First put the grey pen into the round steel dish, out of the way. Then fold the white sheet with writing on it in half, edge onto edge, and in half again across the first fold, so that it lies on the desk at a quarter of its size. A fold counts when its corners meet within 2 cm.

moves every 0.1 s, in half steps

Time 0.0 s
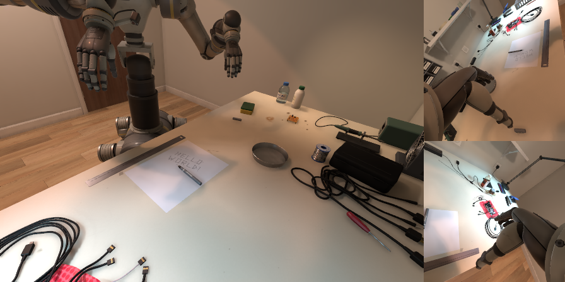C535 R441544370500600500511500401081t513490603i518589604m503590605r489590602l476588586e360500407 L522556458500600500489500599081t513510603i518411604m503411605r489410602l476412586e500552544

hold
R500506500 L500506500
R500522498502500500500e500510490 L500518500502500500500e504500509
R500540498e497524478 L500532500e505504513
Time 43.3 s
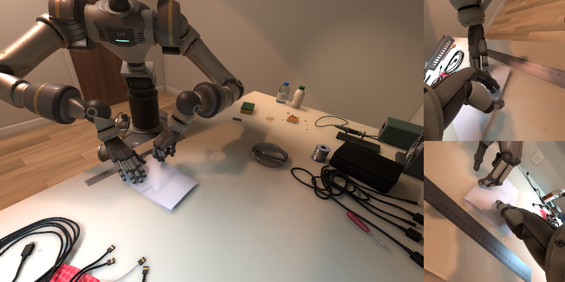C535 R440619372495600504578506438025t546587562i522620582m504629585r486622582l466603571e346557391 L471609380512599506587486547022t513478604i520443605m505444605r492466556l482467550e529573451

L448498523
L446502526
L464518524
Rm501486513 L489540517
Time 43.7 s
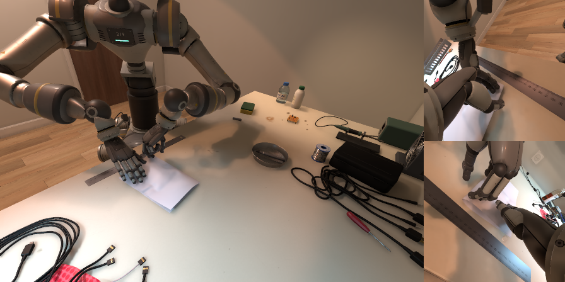C535 R440619372495600504578506438024t546587562i522620582m504629586r486622582l466603571e347557391 L462611386512599506587486547022t513478604i520443605m505444605r492466556l482467550e526576451

L504540509
L505522503
L507494496m500499500
L515468493
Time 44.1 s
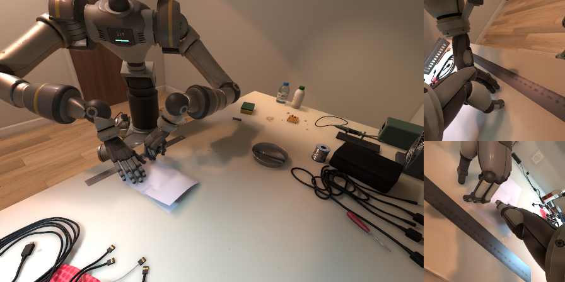C535 R440619372495600504578506438025t546587562i522620582m504629586r486622582l466603571e347557391 L463613386512599507587486547022t513478604i520443605m505444605r492466556l482467550e526577453

L538464476
Rm500486513 L563482460
L581500450
L583504448
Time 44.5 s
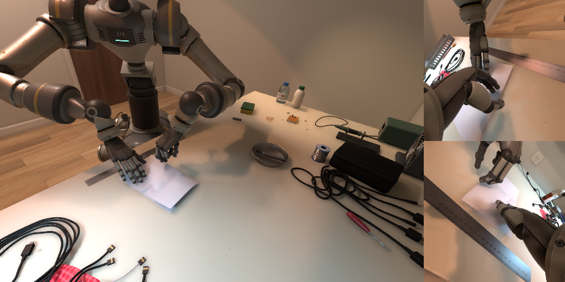C535 R440619372495600504578506438025t546587562i522620582m504629586r486622582l466603571e346557391 L476609378512599507587486547022t513478604i520443605m505443605r492466556l482467550e530572451

L558518463
L525538484
Rm500486512 L503538497
L500522498
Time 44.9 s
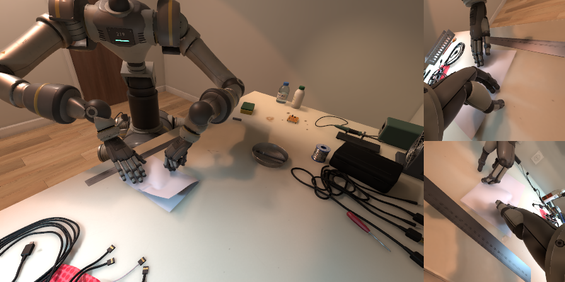C535 R440619372495600504578506438024t546587562i522620582m504628586r486622582l466603571e346557391 L482614374512599506587487547021t513478604i520444605m505444605r492466556l482467550e530572451

hold
hold
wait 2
R495490503508498507500 L502508500i500498501m500498501
R489464506506496507500 L502506500
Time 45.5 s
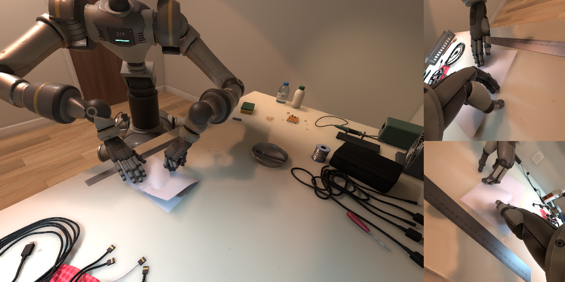C535 R440618372494600505578507438023t546587562i522620582m504626589r486622582l466603571e346556391 L481615374511599506587487547021t513478604i520445605m505444605r492466556l482467550e530572451

R478438513506494507500m500490509 L502504502i500497501
R470424523503494503500m500504498 L500504502502496498500m500497501
R463438526502494502500m500509493 L495506503502480498500i500497501
R463462526502494502500m500509492 L489506504500460500500i500497501
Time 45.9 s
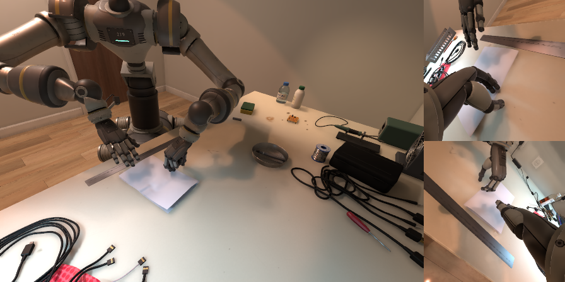C535 R434604377492600506581510442021t546587562i522620582m504621594r486622582l466603571e339548390 L481614374512599507584486552022t513478604i520444605m505443605r492466556l482467550e530572451

R477484517m500505494 L483506508500450500500
R493496506m500504495 L477506509502448500500
Rm500503496 L473506510502450500500
Rm500503497 L473506510500450500500
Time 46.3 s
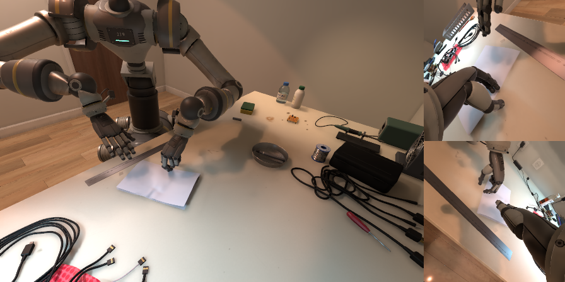C535 R431602379491599506581511443024t546587562i522620582m504627587r486622582l466603571e336546391 L477614376508599511560486579022t513478604i519444605m505443605r492466556l482467550e528575455

L474506512500448500500i501496500
L476506511502448500500
L473506510502448500500m501500500
L473506510502448500500m501500501
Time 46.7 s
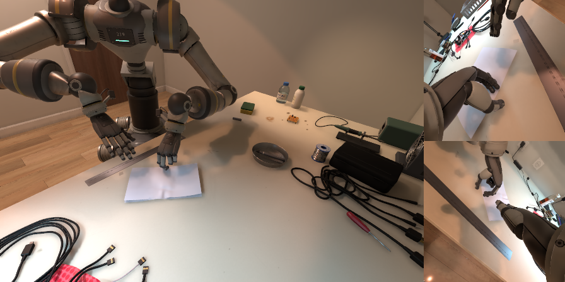C535 R431602379491599506581511443025t546587562i522620582m504629585r486622582l466603571e336546391 L472614378504599513526486596023t513478604i520443605m505443605r492466556l482467550e523582456

L474506512500448500500i501497501
L476506511500448500500e460532496
L474506512502448500500
L474506512502450500500i501498501
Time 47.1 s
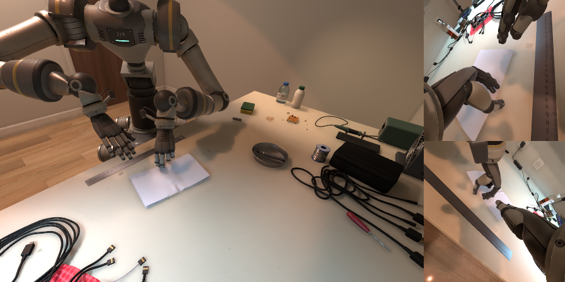C535 R431602379491599506581511443025t546587562i522620582m504629585r486622582l466603571e336546391 L467614380498599513489487598023t513478604i520442605m506443606r492466556l482467550e514589456

L478508511502450500500
L483508508502452500500i500499500
L489508506502468500500m499500500
Li500499500
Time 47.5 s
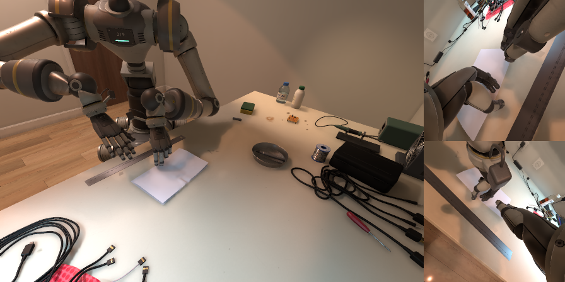C535 R431602379491599506582511443025t546587562i522620582m504629585r486622582l466603571e336546391 L463614381495599512459487590023t513478604i520442605m506443606r492466556l482467550e505594454

Li500500501
hold
Li500501500
Lm500500499
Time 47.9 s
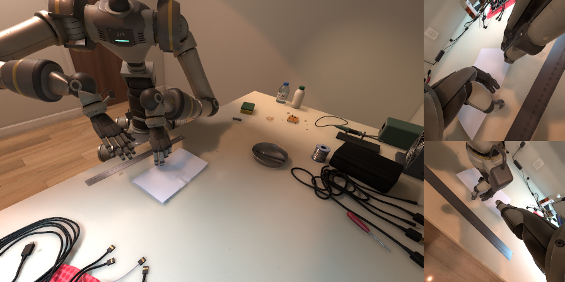C535 R431602379491599506581511443025t546587562i522620582m504629585r486622582l466603571e336546391 L463614381495599512458487590023t513478604i520443606m505443606r492466556l482467550e505594454

L498500502
L498480502
L500462502500508502500t500503500i500497500m500497500
L504458501500530502500t500507500i500494500m500494500
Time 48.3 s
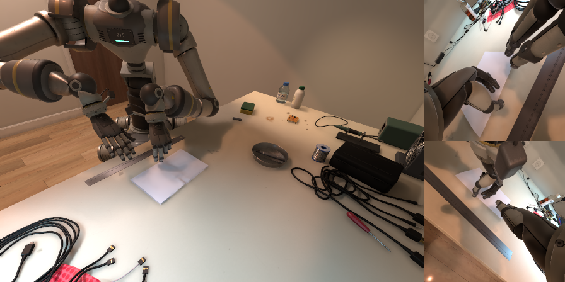C535 R431602379491599506582511443025t546587562i522620582m504629585r486622582l466603571e336546391 L463609381494599513463486592025t513479604i520442606m505442605r492466556l482467550e505594452

L513464503502550500500t500510500i500491500m500491500
L526466509500556500500t500511500i500489500m500489500e567458508
L538468514500556500500t500512500i500489500m500489500e576450521
L546472517500556500500i500492500m500492500
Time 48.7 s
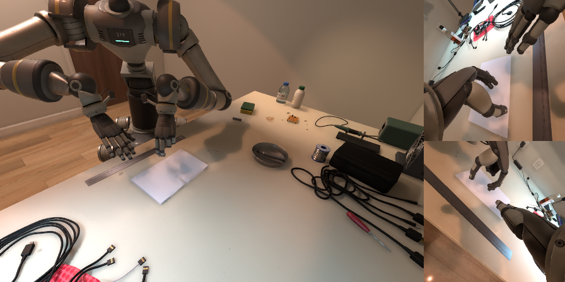C535 R431602379491599506581511443025t546587562i522620582m504629585r486622582l466603571e336546391 L470602383501599514503486599051t513492604i520429606m505429605r492466556l482467550e518586454

R506502499 L549478518500556500500
R519508494 L549486520500556502500
R532516489 L551490520495556505500
R540532485 L554496523480556512500
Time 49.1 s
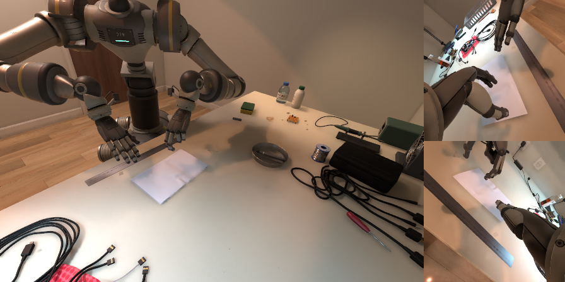C535 R436604377491599506582511443025t546587562i522620582m504629585r486622582l466603571e340547390 L481599387504600509544490589056t513495604i520426606m505426605r492466556l482467550e533573464

R536540488 L554498525469546517500
R521538493 L548500525467524519500e549412594
R509532496 L541502520469506519500e533420579
R502530498 L537510519472500520500e510456578
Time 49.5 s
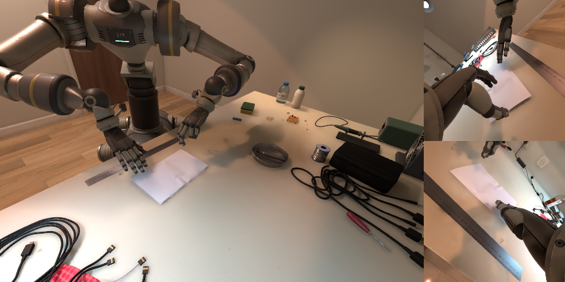C535 R440612375491599506581511443025t546587562i522620582m504629585r486622582l466603571e346552389 L490598392490598486557517580056t513495604i520426606m505426605r492466556l482467550e543555483

R502530500 L539518522470502523500e488492580
R500530500 L538526525468500523500e474516581
R500534502 L527532521466498524500e449558578
R500532500 L513530514472498520500e436582563
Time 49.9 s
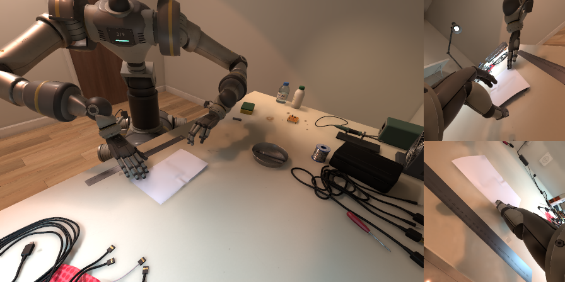C535 R440618375491599506582510443026t546587562i522620582m504631583r486622582l466603571e347555391 L496604395473589463551545573056t513495604i520426606m505426605r492466556l482467550e538559500

R500520500 L502518508484500512500e456556534
Rm500497504
Rm500495506
Rm500494507r499499501
R498506500503500503500m500493508
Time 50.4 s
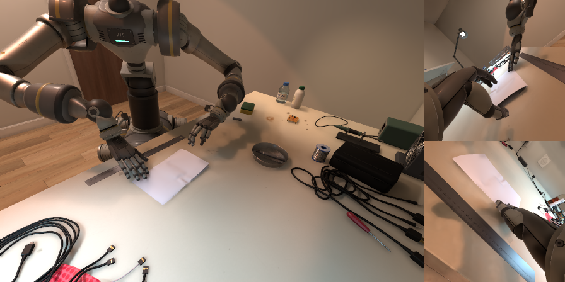C535 R440619375493600505582508443027t546587562i522621581m504633581r486622581l466603571e347557391 L496605396471587460550550571056t513495604i520426606m505426605r492466556l482467550e532566504

Rm500492509 L500500498
Rm500491510
R496488501503502503500m500491510
R494466501m500490511r499499500
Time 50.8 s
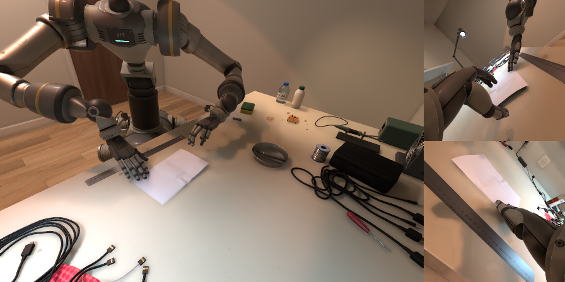C535 R440618375493600505582508443025t546587562i522620582m504630584r485622582l466603571e346556391 L496605396471587460550550571056t513495604i520426606m505426605r492466556l482467550e532566504

R484464493503502503500m500492508
R474478483m500501499
R474502483m500505495r501501500
R488518492
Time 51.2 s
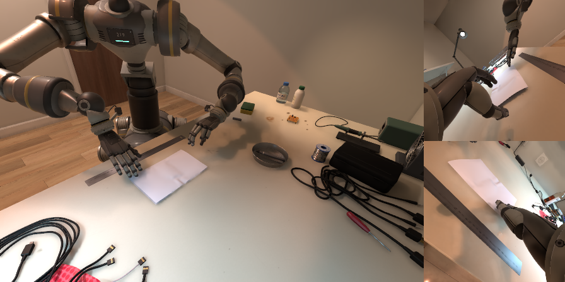C535 R436614373492599506581510442023t546587562i522620582m504625589r485621582l466603571e343553391 L496605396471587460550550571056t513495604i520426606m505426605r492466556l482467550e532565504

R498526498m500504496
R500526500
R500518500m500501499r500501499 L500500500
hold
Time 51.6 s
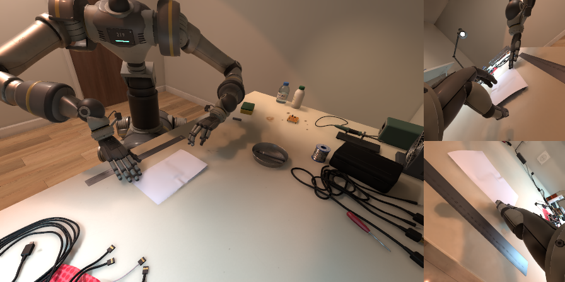C535 R435618373492600506581510442026t546587562i522620582m504631583r486622582l466603571e343555391 L496605396471587460550550571056t513495604i520426606m505426605r492466556l482467550e532565504

Rm500498503
Rm500497504r500501499
hold
Rm500496505
Rm500495505
Rm500495506
R502500500m501494506
